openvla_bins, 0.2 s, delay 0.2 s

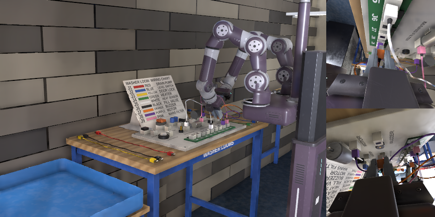R 314 -11 2031, -46 81 -37, 76 14 -63, 17. L 290 36 1818, 40 67 63, -76 -14 63, 17. Base. Camera 479, 1 -98 -20

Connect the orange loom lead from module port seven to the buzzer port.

128 129 128 128 128 128 0 128 128 128 128 128 128 1 128 128 128
